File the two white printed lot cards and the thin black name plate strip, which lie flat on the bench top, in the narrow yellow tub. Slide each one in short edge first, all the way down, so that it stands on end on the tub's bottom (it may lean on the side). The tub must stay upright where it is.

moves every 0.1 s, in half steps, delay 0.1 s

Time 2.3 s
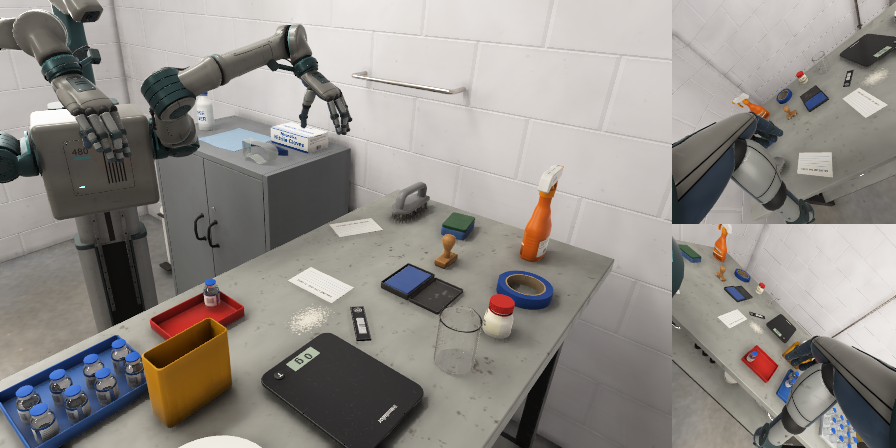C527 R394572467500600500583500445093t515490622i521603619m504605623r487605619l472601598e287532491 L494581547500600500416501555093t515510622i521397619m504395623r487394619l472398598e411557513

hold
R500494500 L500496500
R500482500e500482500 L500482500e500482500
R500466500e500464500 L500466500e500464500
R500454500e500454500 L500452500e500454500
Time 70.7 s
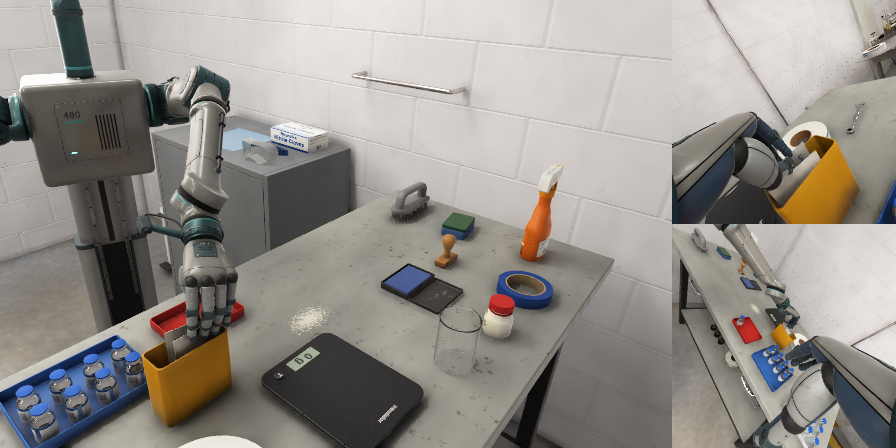C527 R347568423500600500596500473093t515490622i521603619m504605623r487605619l472601598e255552470 L451616390499591458461538584000t516455620i521441622m503448622r488450618l472444607e431555512

hold
hold
L501506499t496492496i500506498m501508496
L501504499t500501500i500501500m500501500
Lt500502500i500498500m500498500r500498500l500498500
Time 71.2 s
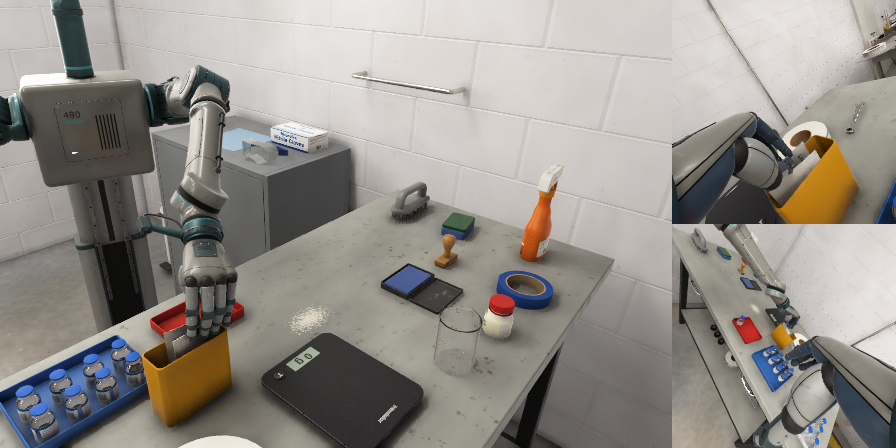C527 R347568423500600500596500473093t515490622i521603619m504605623r487605619l472601598e255552470 L451616390499591458461538584000t516455620i521440622m503448622r488450618l472444607e431555512

L503502497t499504500i500496500m500496499r500496500l500496500
L502500496i500497500r500496500
L502498496m500499500
L501490499i500502500l500499500
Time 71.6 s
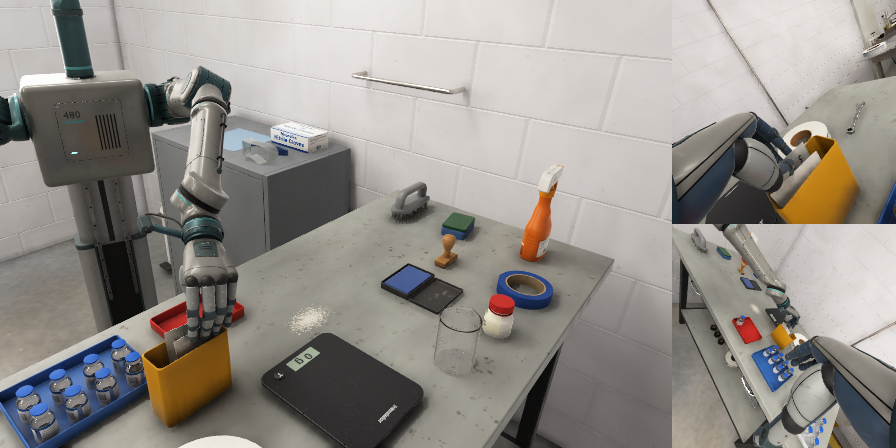C527 R347568423500600500596500473093t515490622i521603619m504605623r487605619l472601598e255552470 L451615390499591458461538584002t516457620i521437622m503444622r488446618l472441608e432555512

L500482500t500502500i500505499
L496472501503498500500t500505501i500505500m501496500r500495501l500495500
L493468504507496502500t499511501i500498501m501490500r500490501l501494500
L487474509517494504500t499511501i500494501m501490500r500490501
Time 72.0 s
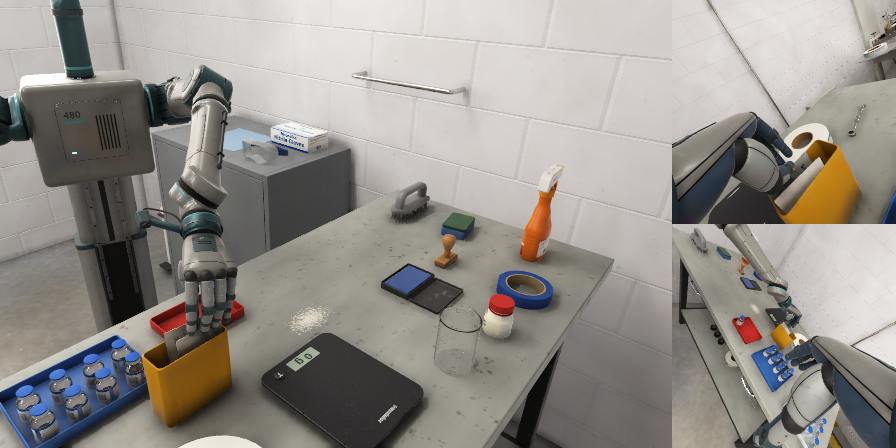C527 R347568423500600500596500473093t515490622i521603619m504605623r487605619l472601598e255552470 L451612390499591459460537584004t516460621i521440622m503443622r488444618l472439608e432554513

L482486513522494507500r500493501l500494500
L482492513521494505500t500510500i500490500m500492500r500490501l500490500
L490494509514496503500i500491500
L494498505i500494500
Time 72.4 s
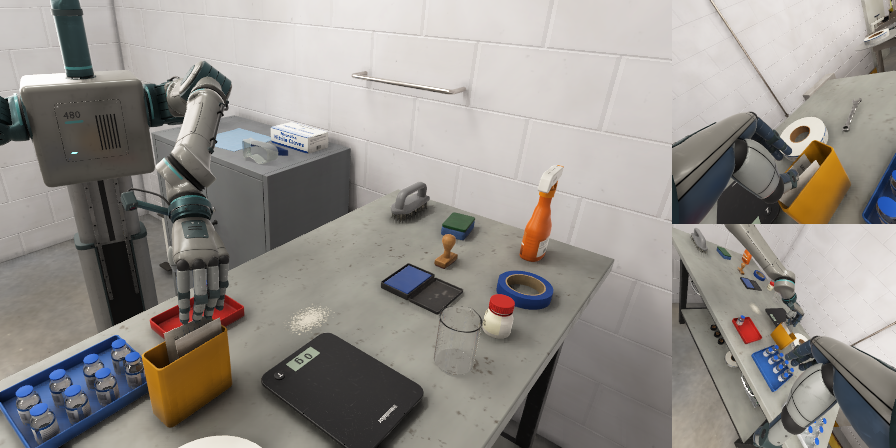C527 R347568423500600500596500473093t515490622i521603619m504605623r487605619l472601598e255552470 L448608393497596471455524586025t515472621i521433623m504432622r488432619l473430608e431552513

Li500498500l500498500
Lt500501501
hold
L500500500501498499500t500502501i500498500m500497501r500498500l500498500
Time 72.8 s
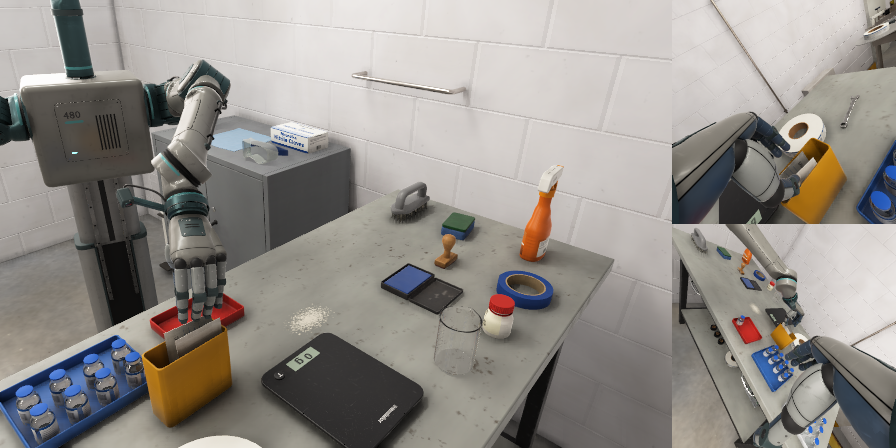C527 R347568423500600500596500473093t515490622i521603619m504605623r487605619l472601598e255552470 L447608394496596474455522586036t515478622i521427623m504428622r488427620l473425608e431552513

L500502497501496499500t500502500
L499504496502492496500t500503500i500496500m500496500r500496500l500496499
L502512493503486492500
L502514490503480492500e456506475
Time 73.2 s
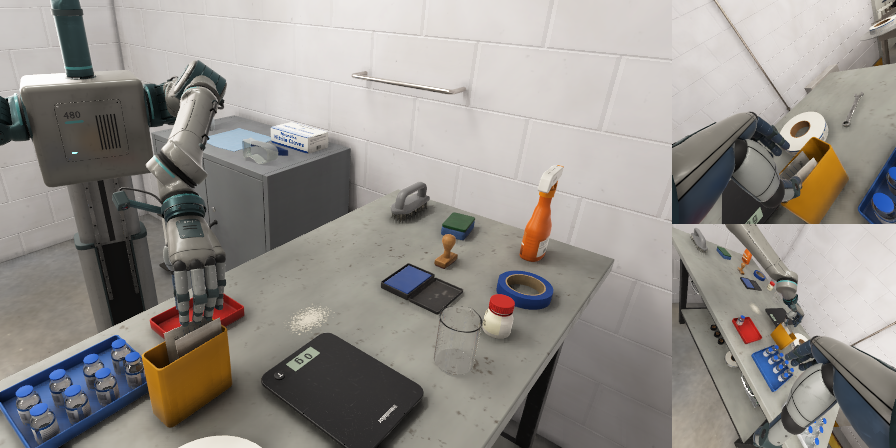C527 R347568423500600500596500473093t515490622i521603619m504605623r487605619l472601598e255552470 L448609393501597475450522584043t515481622i521423623m504423623r488423620l473421607e427552510

L501518489503482492500
L500518492502488493500
L500518497502494496500
L503512500t500496500i500505500m500505500r500505500l500505501
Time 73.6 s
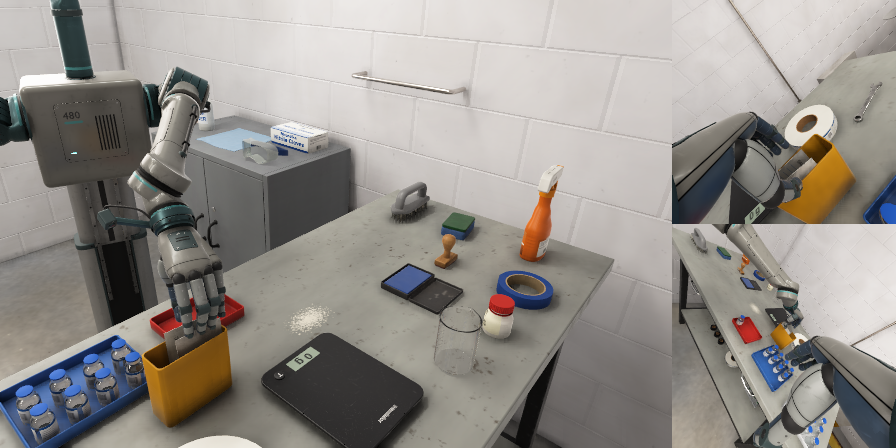C527 R346568423500600500596500473093t515490622i521603619m504605623r487605619l472601598e256552470 L448613391507597477443523579044t515481622i521423623m504423623r488422620l473421607e422555507

L503508500
L504506499t500494500i500507500m500505500r500506500l500505501
L506504497t500495500i500507500m500504500r500506500l500505500
L506502497t500494500i500507500m500509500r500506500l500509500
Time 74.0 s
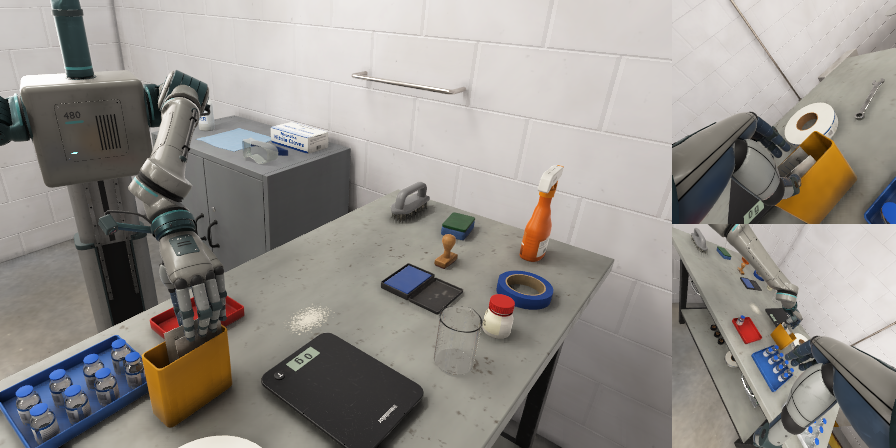C527 R347568423500600500596500473093t515490622i521603619m504605623r487605619l472601598e256552470 L449614391508597478443523579033t515476622i521429623m504428623r488428620l473426608e421556506

L506502497i500507499m500504500r500506500l500504500
L506504497t500495499i500507499m500505500r500506500l500505500
L504506499t500495499m500505500r500505500l500505500
L501508501t500495500r500505500l500505500
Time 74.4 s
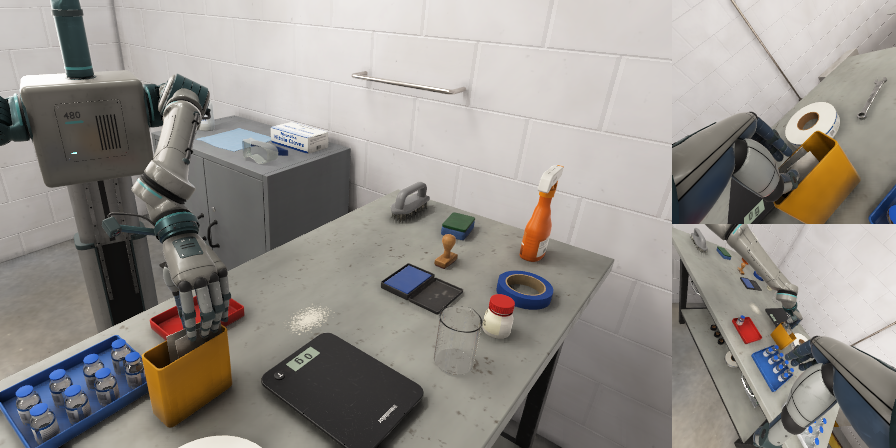C527 R347568423500600500596500473093t515490622i521603619m504605623r487605619l472601598e255552470 L450615391508597478443523579019t515470622i521438622m504435623r488436620l472434608e421558506

L500508503i500502500m500505500l500504500
L500506503t500496500m500505500r500504500l500504500
L500506506t500496500
L498504507t500499500m501500500
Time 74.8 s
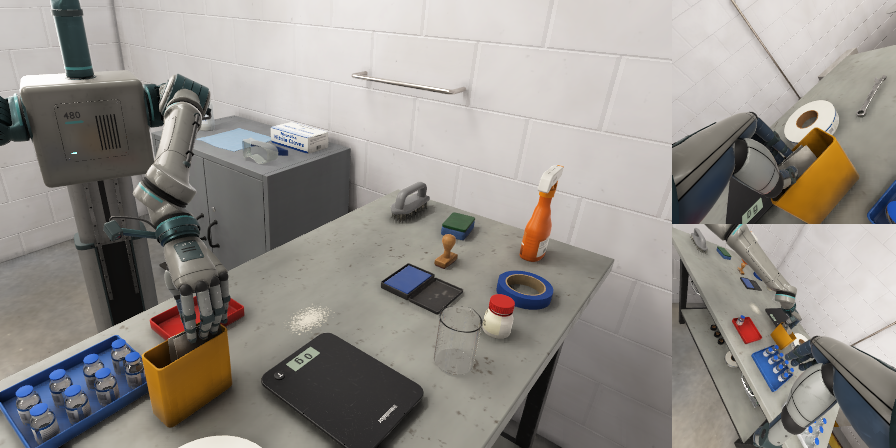C527 R347568423500600500596500473093t515490622i521603619m504605623r487605619l472601598e255552470 L450617391508597478443523579009t515465622i521441622m504442623r488441620l472440608e422558506

L497504506t500494498i500503499m500501499
Lt500498500i500502500m500501500
Lt500495499i500502500r500502500l500502500
Lt501492497i499505499m500502499r500505500l500505499
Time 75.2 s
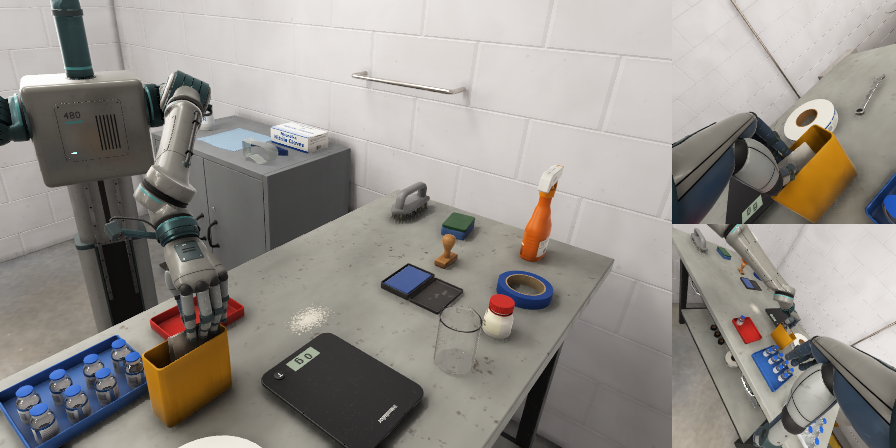C527 R347568423500600500596500473093t515490622i521603619m504605623r487605619l472601598e256552470 L450617392508597478443523579005t515463622i521442622m504443623r488443620l472441608e422557507

L500500500t501488495i499507498m500504498
Li500507498
Lt501489496i500508498m501505499r500503499l500501500
Lr500504498l500501500
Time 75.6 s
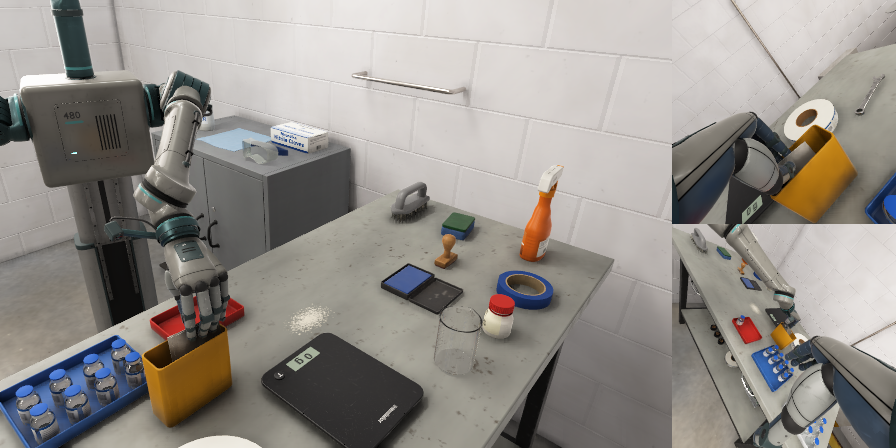C527 R347568423500600500596500473093t515490622i521603619m504605623r487605619l472601598e256552470 L450617392508597478443523579001t515460621i521443622m504444622r488446620l472446607e422556507

Lt501488496r500503499
Lt501487495l500501500
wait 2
L500498500
L499494499
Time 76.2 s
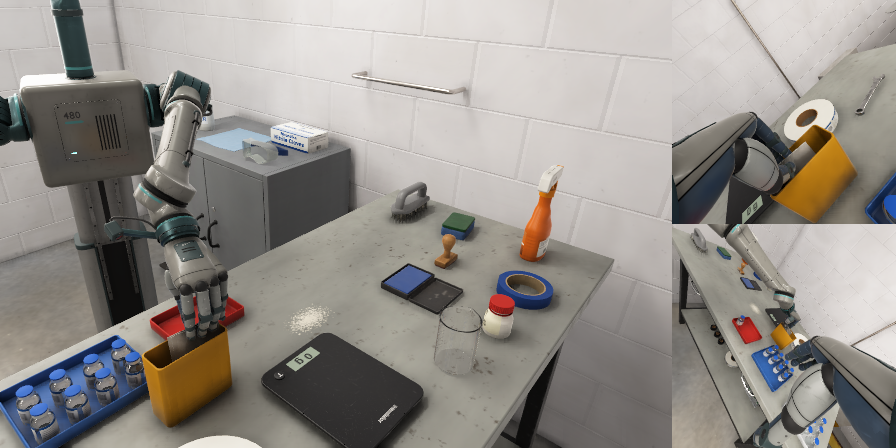C527 R347568423500600500596500473093t515490622i521603619m504605623r487605619l472601598e256552470 L450617392508597478443523579000t516460621i521444621m505446623r487448620l472447607e422556507

L499488499
L497482497
L499474499
L497466500
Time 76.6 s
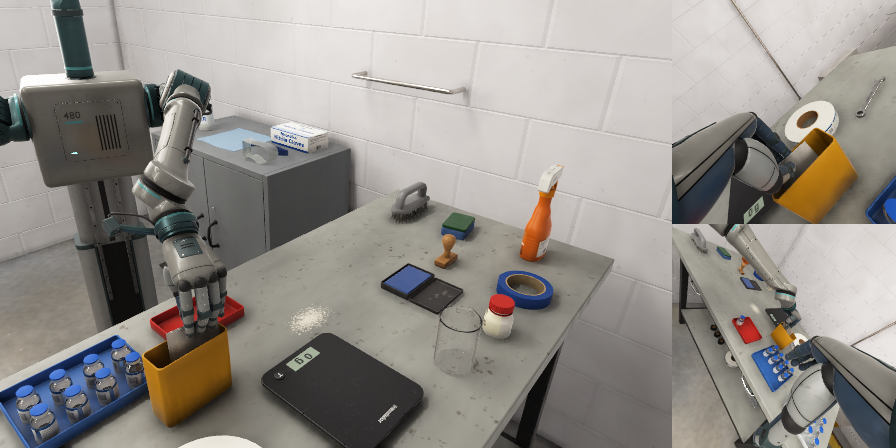C527 R347568423500600500596500473093t515490622i521603619m504605623r487605619l472601598e256552470 L449615392508597478443523579000t516460621i521444621m505446623r487448620l472447607e422556507

L499460501
L499454501
L500452503
L499450501
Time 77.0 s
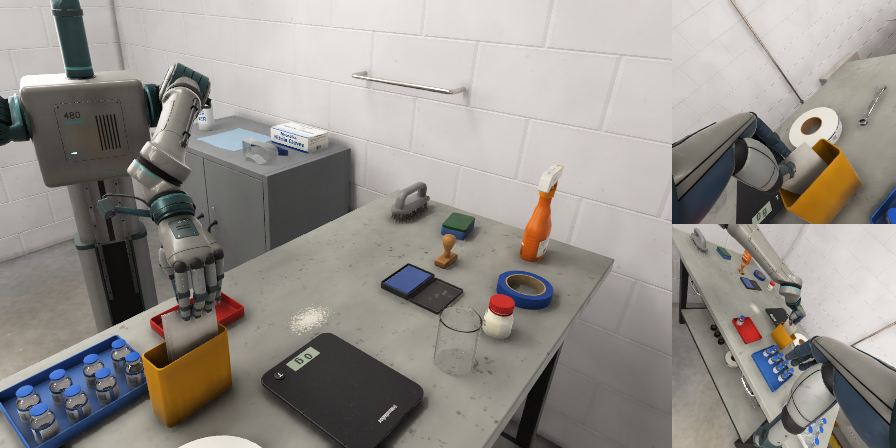C527 R347568423500600500596500473093t515490622i521603619m504605623r487605619l472601598e256552470 L449606392508597478443523579000t516460621i521444621m505446623r487448620l472447607e422552508

L497452500
L499456499
L499466499
L499478499
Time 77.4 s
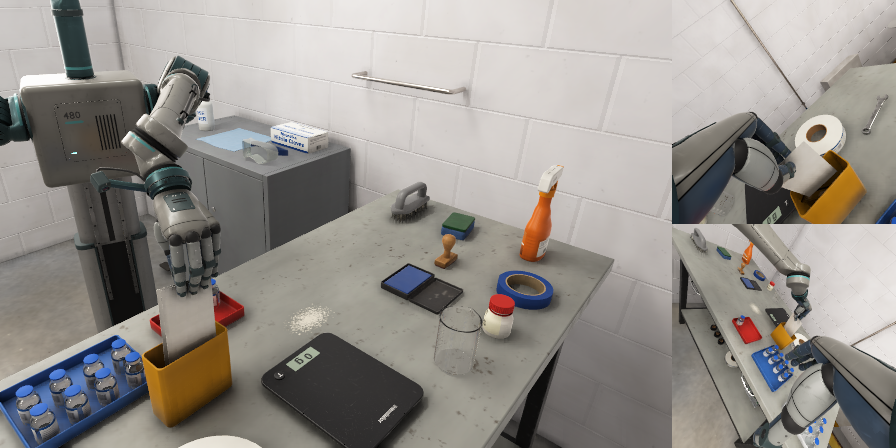C527 R347568423500600500596500473093t515490622i521603619m504605623r487605619l472601598e256552470 L449596392508597477443523579000t516460621i521444621m505446623r487448620l472447607e421550509

hold
L500498500
hold
hold
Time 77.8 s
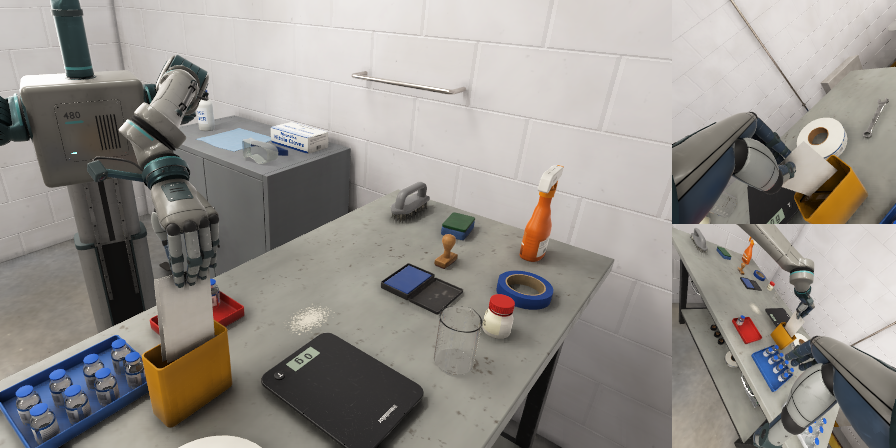C527 R347568423500600500596500473093t515490622i521603619m504605623r487605619l472601598e256552470 L448593392508597478443523579000t516460621i521444621m505446623r487448620l472447607e421549509

L497500500
L494500500501498499500t500487494m500504497
L489502499504498496500
L485502498506500492500
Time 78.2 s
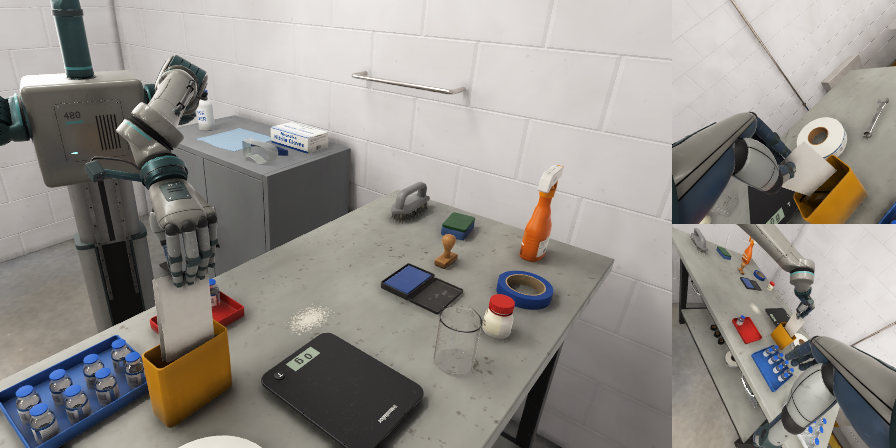C527 R347568423500600500596500473093t515490622i521603619m504605623r487605619l472601598e256552470 L448593392508597478442522579000t516460621i521444621m504446622r487448620l472447607e420549508

L483502496506500492500
L486502497506498492500
L489502497507498493500
L493502495506500495500
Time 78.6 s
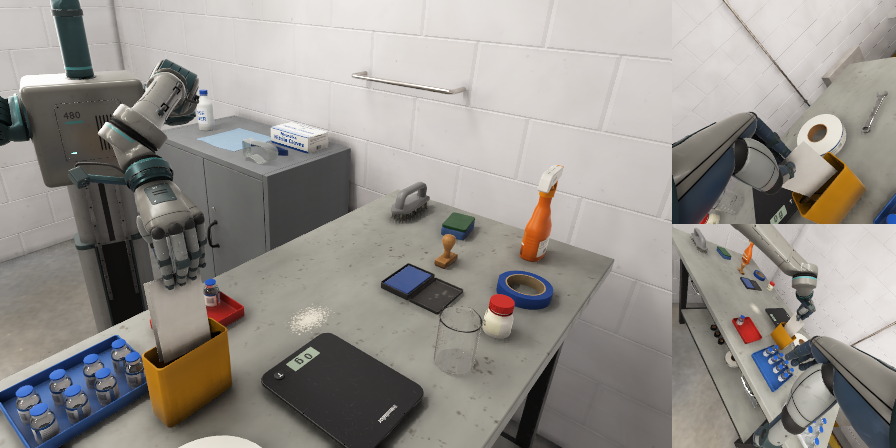C527 R347568423500600500596500473093t515490622i521603619m504605623r487605619l472601598e256552470 L445594391514598483443522579000t516460621i521444621m504446622r487448620l472447607e416551506

L496504496
L499502499500500497500
L500500500
hold
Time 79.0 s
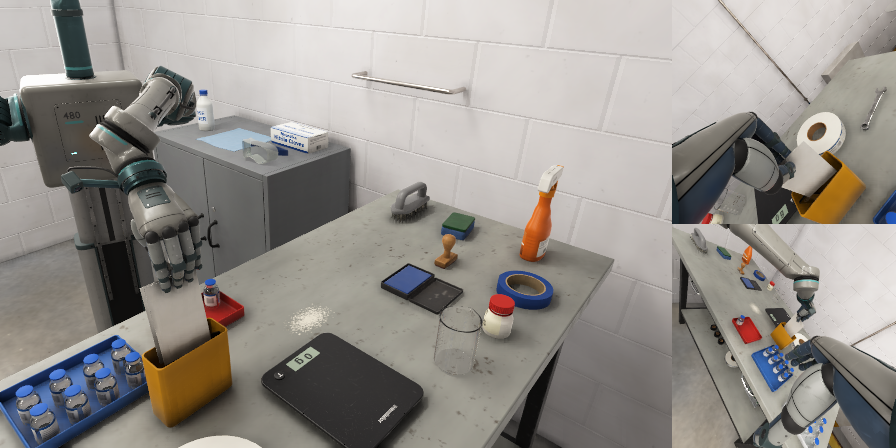C527 R347568423500600500596500473093t515490622i521603619m504605623r487605619l472601598e256552470 L444594390516598485444522580000t516460621i521444621m504446622r487448620l472447607e414554504

hold
L501502499
L503504500i500506498m500504499r501503499
L501506501500500503500
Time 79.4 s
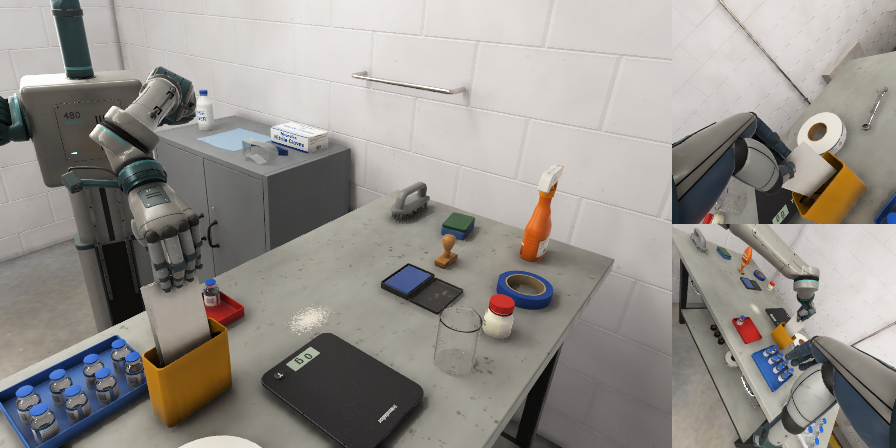C527 R347568423500600500596500473093t515490622i521603619m504605623r487605619l472601598e256552470 L444595390516598485444522580000t516460621i521444621m504446622r487448620l472447607e414555504

L501506501
L500508500497500503500
L497508497
L496506496497500503500
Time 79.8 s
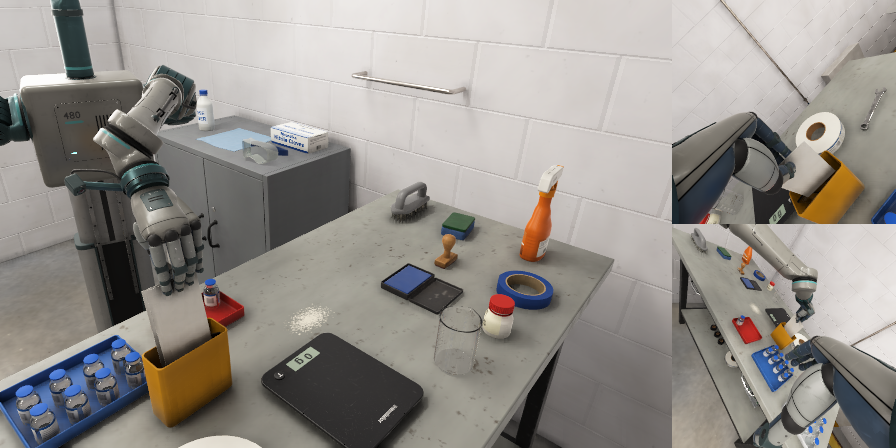C527 R347568423500600500596500473093t515490622i521603619m504605623r487605619l472601598e255552470 L444596390515598484443522580000t516460621i522444621m504446622r488449619l472447607e415554505

L495508494
L495508494499500501500
L495508494499500501500
L497508494499500501500
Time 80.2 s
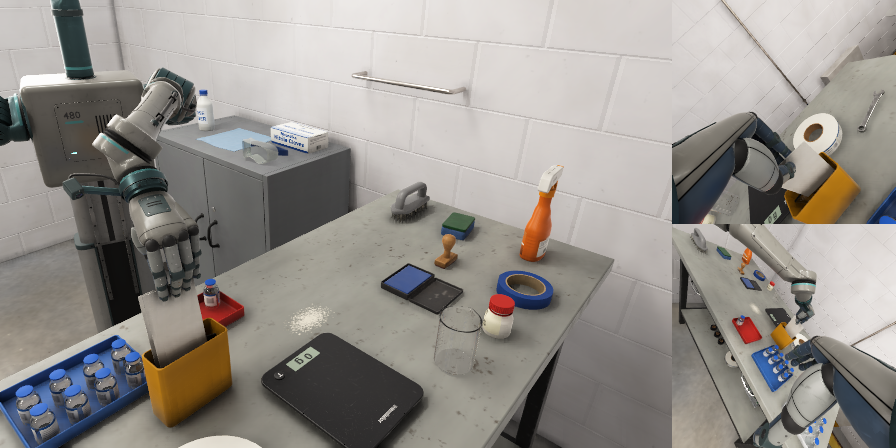C527 R347568423500600500596500473093t515490622i521603619m504605623r487605619l472601598e255552470 L443597389513598483443522579000t516460621i522444621m504446622r488449619l472447607e414555504

L502512496
L501516499
L501518499
L501518499
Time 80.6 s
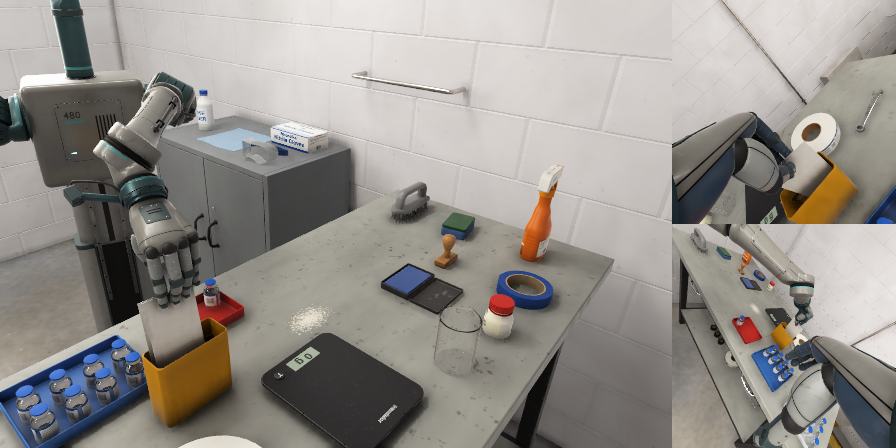C527 R347568423500600500596500473093t515490622i521603619m504605623r487605619l472601598e255552470 L443600389513598482443522579000t516460621i522444621m504446622r488449619l472447607e414557504

L501516499
L501512499
L501508499
hold
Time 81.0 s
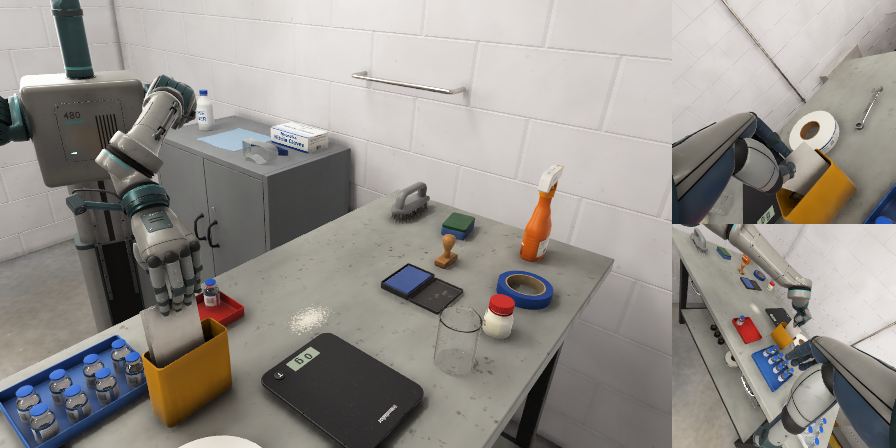C527 R347568423500600500596500473093t515490622i521603619m504605623r487605619l472601598e256552470 L443603388513598482443522579000t516460621i522444621m504446622r488449619l472447607e414559503

L500502500
hold
hold
L501502499
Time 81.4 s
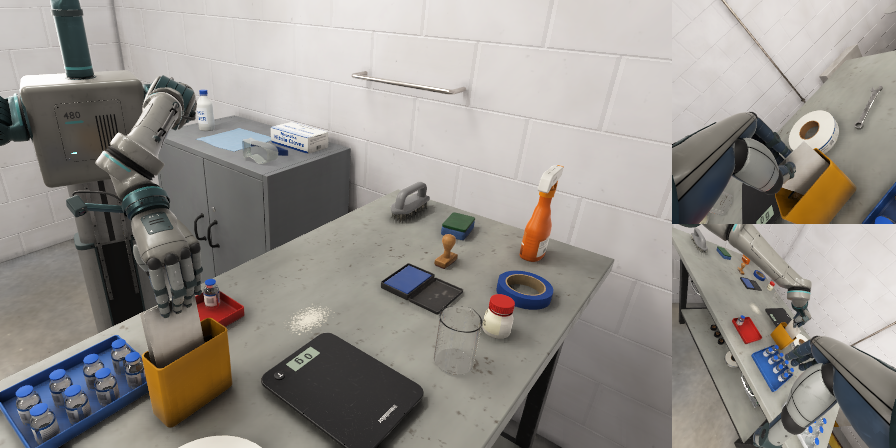C527 R347568423500600500596500473093t515490622i521603619m504605623r487605619l472601598e256552470 L443604388513598482443522579000t516460621i522444621m504446622r488449619l472447607e414559503

L501508499
L501516499
L503522497
L504526499r500501499
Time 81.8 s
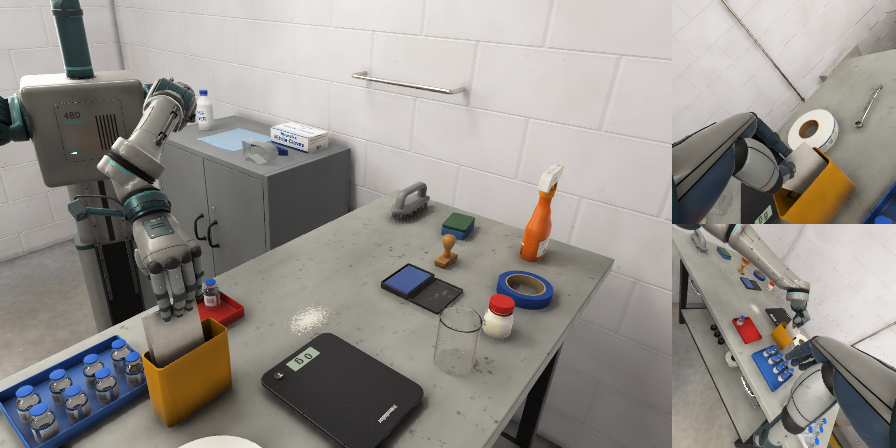C527 R347568423500600500596500473093t515490622i521603619m504605623r487605619l472601598e256552470 L444606388513598482443522579000t516460621i522444621m504446622r488449619l472447607e414560503

L504530499
L500492500
Lr500501500
Lr500501500
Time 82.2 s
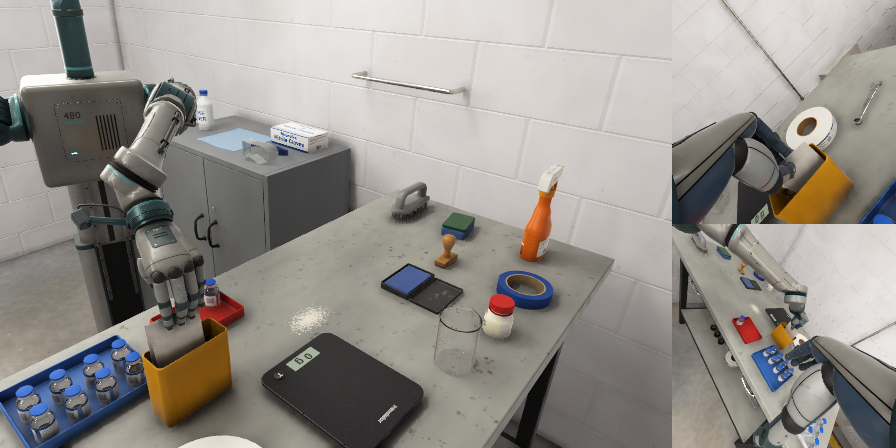C527 R347568423500600500596500473093t515490622i521603619m504605623r487605619l472601598e255552470 L444607388513597482443522579000t516460621i522444621m504446622r488448619l472447607e414562503

hold
Lt499486494r500502499
hold
hold
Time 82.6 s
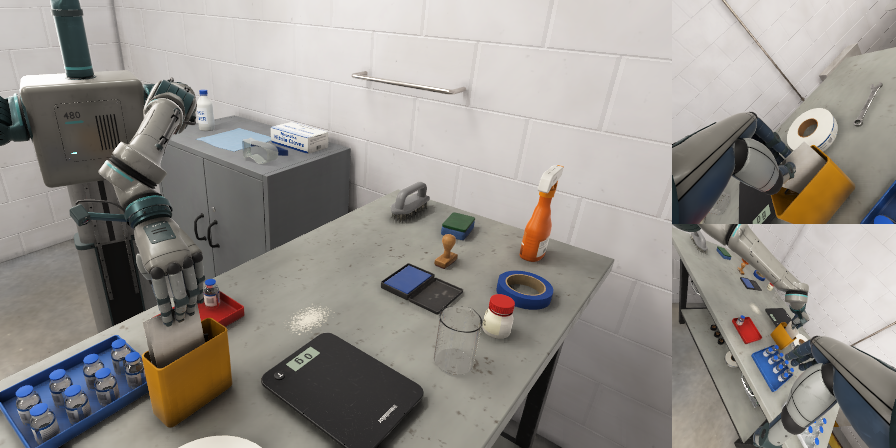C527 R347568423500600500596500473093t515490622i521603619m504605623r487605619l472601598e256552470 L444607388513598482443522579000t515460621i522444621m504446622r488448619l472447607e414561503

hold
hold
hold
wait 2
L504500502
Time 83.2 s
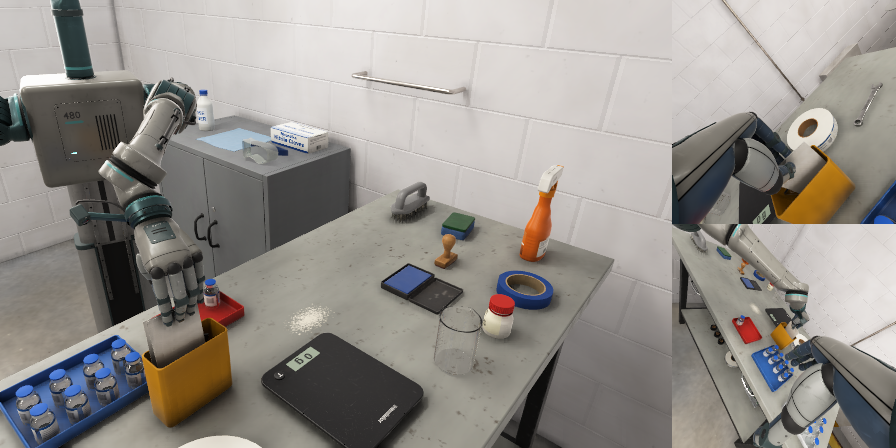C527 R347568423500600500596500473093t515490622i521603619m504605623r487605619l472601598e256552470 L444607388513598482443522579000t515460621i522444621m504446622r487448619l472447607e414561503

L507500505
L510500508m500504498
L511500509
L511502509t500486494
